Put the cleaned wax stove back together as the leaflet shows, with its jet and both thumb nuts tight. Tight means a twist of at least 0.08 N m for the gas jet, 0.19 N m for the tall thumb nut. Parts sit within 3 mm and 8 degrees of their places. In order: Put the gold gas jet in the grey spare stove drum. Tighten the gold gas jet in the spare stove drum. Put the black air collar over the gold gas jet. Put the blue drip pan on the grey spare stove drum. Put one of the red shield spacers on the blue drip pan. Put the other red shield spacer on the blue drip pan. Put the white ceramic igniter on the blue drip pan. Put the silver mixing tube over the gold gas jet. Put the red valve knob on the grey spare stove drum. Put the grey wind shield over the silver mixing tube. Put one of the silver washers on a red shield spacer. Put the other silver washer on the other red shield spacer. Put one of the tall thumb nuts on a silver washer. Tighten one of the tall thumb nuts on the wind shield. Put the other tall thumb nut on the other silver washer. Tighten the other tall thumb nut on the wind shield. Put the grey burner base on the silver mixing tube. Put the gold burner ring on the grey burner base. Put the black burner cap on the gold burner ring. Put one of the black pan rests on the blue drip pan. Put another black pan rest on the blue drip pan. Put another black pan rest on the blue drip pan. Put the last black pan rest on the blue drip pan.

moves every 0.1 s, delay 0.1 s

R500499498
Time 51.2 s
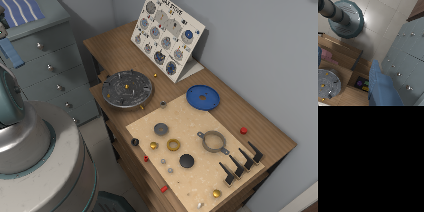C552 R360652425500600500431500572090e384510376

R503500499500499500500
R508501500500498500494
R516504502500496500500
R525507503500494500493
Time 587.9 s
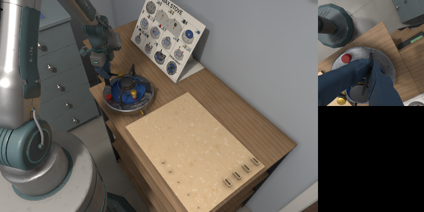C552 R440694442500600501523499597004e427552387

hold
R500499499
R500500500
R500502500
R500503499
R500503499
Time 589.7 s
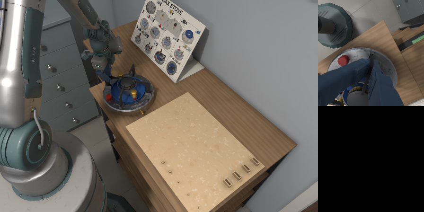C552 R440699442500600501523499597004e428555391

R500501499
R500499499500500500514
R500499499500500500510
hold
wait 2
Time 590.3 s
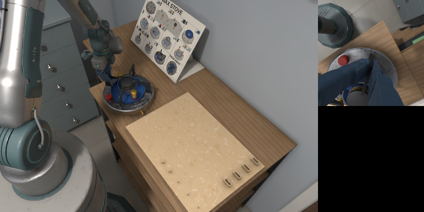C552 R440699442500600500523500597004e428555391

hold
hold
R500498498
R500498499
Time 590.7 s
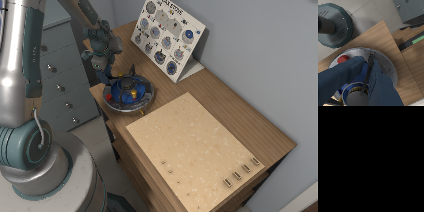C552 R440699442500600500523500597016e428555391

R500497501
R501496502
R501494501
R500491499
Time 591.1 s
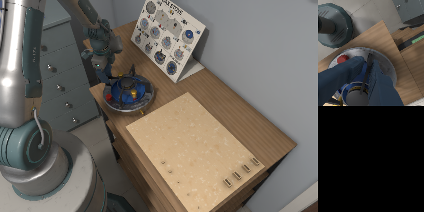C552 R440698443500600500523500597016e428555390

R500485498
R499480498
R499477498
R498474498500500500540
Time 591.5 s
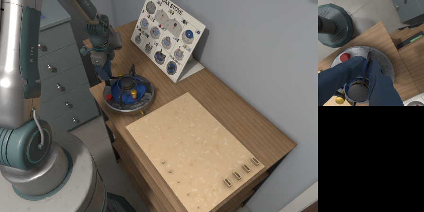C552 R440692443500600501523499597016e426551386

R496469498500500500540
R495465496500500500540
R494462495500500500540
R493460495500500500540
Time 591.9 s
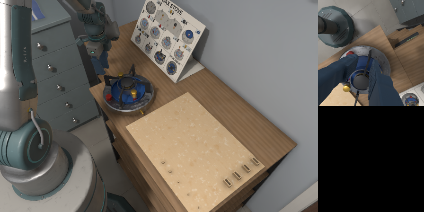C552 R438679442500600501523499597057e423544376

R492460496500500500534
R492463496
R494472496
R497482496
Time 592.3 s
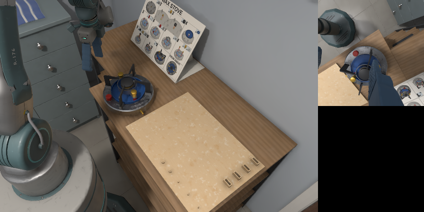C552 R435662441500600501523499597090e420538367

R499491498
R500496499
hold
hold
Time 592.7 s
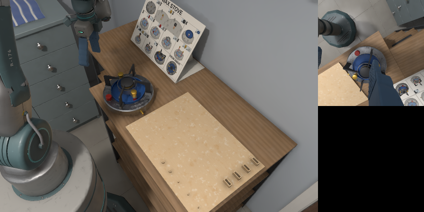C552 R435659440500600501523499597090e420537365

hold
hold
hold
hold
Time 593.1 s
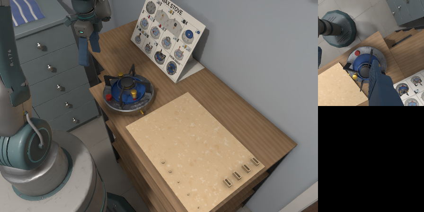C552 R435659440500600501523499597090e420537365

hold
hold
hold
hold
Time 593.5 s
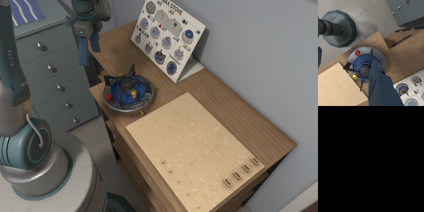C552 R435659440500600501523499597090e420537365

done
